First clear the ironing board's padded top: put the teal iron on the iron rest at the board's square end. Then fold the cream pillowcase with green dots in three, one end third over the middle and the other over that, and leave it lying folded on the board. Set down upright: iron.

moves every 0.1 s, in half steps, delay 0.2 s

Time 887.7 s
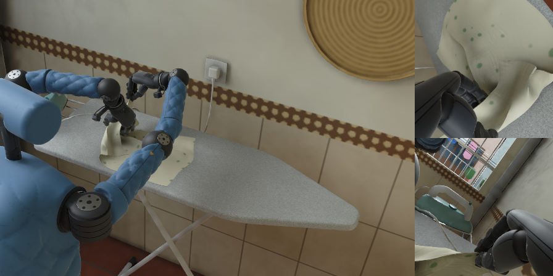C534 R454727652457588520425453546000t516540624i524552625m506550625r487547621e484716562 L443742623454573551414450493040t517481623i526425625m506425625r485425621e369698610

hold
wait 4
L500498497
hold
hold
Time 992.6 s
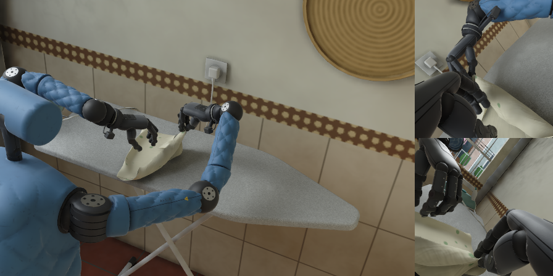C534 R503733615467591526428458555000t511540623i523546624m506553626r487548621e520733527 L472737593526596514415530456029t517476624i526430625m506430625r485430621e368696610

L472490518499496523500e498478490
L470492522498494527500t500497500i500502500m500503500r500502500
L469494526497492531500t500496499m500501500r500502500
L471496528497492531500t501487497i500506499m500503499
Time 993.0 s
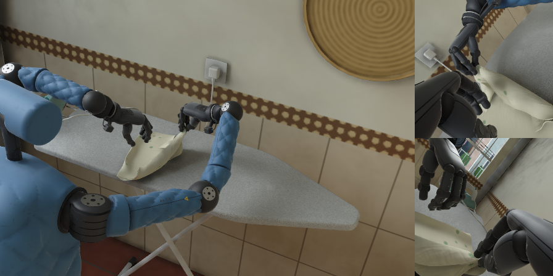C534 R503733615467591526428458555000t511540623i523546624m506553626r487548621e520733526 L466736597512598514413517453027t517475624i525432625m506432625r486432621e366692609

L481496516499496520500t500497500i500501500m500501500
Lt501492498i500505499m500503499
Lt499506501i500499500m500500501
Lm500499500
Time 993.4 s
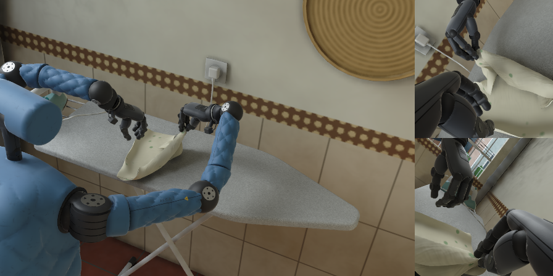C534 R503733615467591526428458555000t511540623i523546624m506553626r487548621e520733526 L462736602493599512414500450016t517468623i525435624m506434624r486433621e368689607

L498504499498500499500t499506501i500498501m500499500r500501500
L511528496497500497500
L525554495493500496500
L526562494493500496500
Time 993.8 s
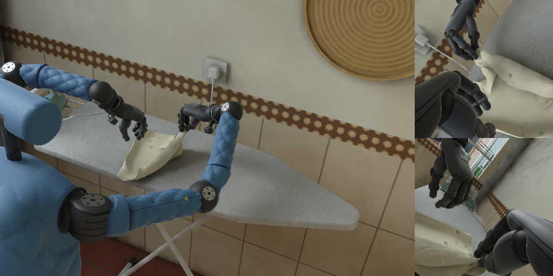C534 R503733614467591526428458555000t511540623i523546624m506553626r487548621e520733526 L462737602494599512414500450021t517472623i525434625m506434624r486434621e368689607

L522546493
L516524493
L512512495
L508510497498500499500
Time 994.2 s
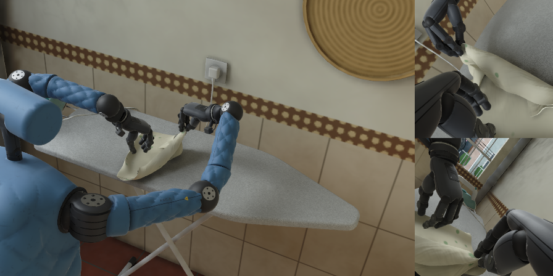C534 R503733615467591526428458555000t511540623i523546624m506553626r487548621e520733526 L468748600495600508414500449021t517472623i525434625m506434624r486434621e373697608

L504512498
hold
R496498499
L497498497
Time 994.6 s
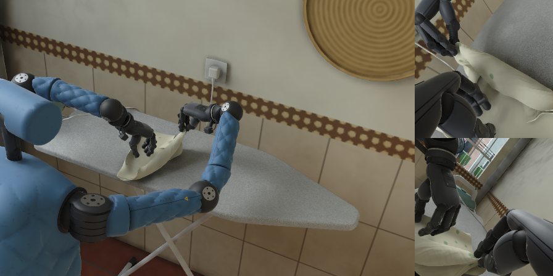C534 R503733615467591526428458555000t511540623i523546624m506553626r487548621e520733526 L470752600496600507414500449021t517472623i525434625m506434624r486434621e375699608

hold
L497500500
L497500500
L497502500
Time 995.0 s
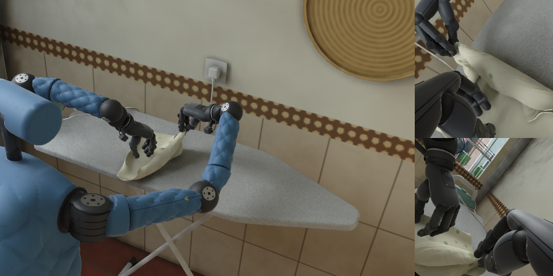C534 R503733615467591526428458555000t511540623i523546624m506553626r487548621e520733526 L470752600496600507414500450021t517472623i525434625m506434624r486434621e375699608

hold
L497500497
L497498497
hold
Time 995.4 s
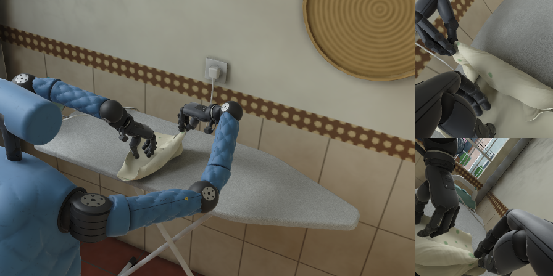C534 R503733615467591526428458555000t511540623i523546624m506553626r487548621e520733526 L470753600496600507414500450021t517472623i525434625m506434624r486434621e375700608

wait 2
L496500499
L496502499
L497502500
L498502499
hold
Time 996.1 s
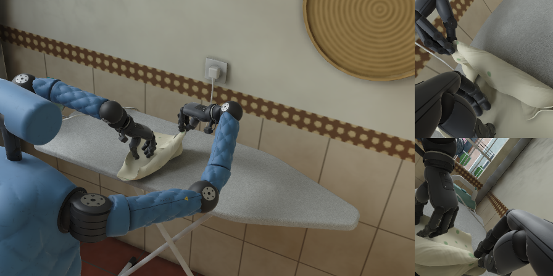C534 R503733615467591526428458555000t511540623i523546624m506553626r487548621e520733526 L470753600496600507414500450021t517472623i525434625m506434624r486434621e375700608

L496500499
L496500499
L497502500
hold
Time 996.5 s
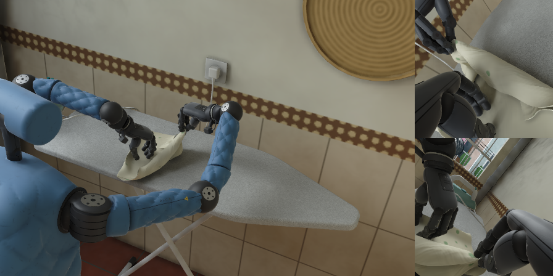C534 R503733615467591526428458555000t511540623i523546624m506553626r487548621e520733526 L470754600496600507414500450021t517472623i525434625m506434624r486434621e375700608

hold
R507500485503496500500
R518502470503492500500 L496502499
R524506463503490500500 L496504499
R521508463502488501500
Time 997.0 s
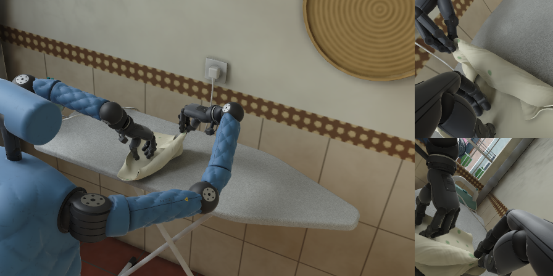C534 R504734613466590526427457553000t511540623i523546624m506553626r487548621e520734526 L470754600496600507414500450021t516472623i525435625m506434624r486434621e375701608

R519510466502488501500
R519510466504490501500
R517512465504490501500 Li500499500
R516514463503488500500
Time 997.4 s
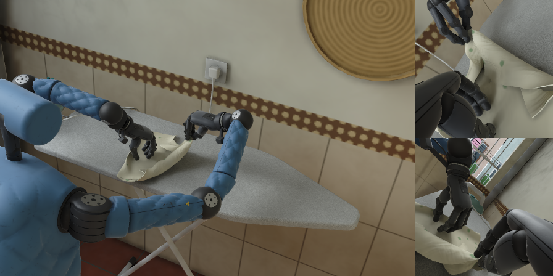C534 R509736605463590525423456546000t511540623i523546623m506553626r487548621e521735522 L470754600497600507414501450021t516472623i525435625m506434624r486434621e375701608

R516516466503488500500
R516518466502488501500
R514520465502490501500 Lt501497500i500501500r500504500
R512520465503490500500 Lt501491498i500504499m500502499r500505500
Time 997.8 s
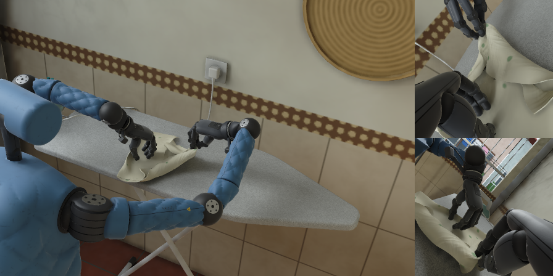C534 R513740597461589524420454538000t511540623i523546623m506553626r487548621e523737518 L470754600496600507414501450021t516472623i525434624m506434624r486434621e375701608

R505512478502492501500 Lt501486496i499507498m500504499
Lt501490497r500502500
Lt499508502i500498501m500498501r500495500
L496502499i500495502
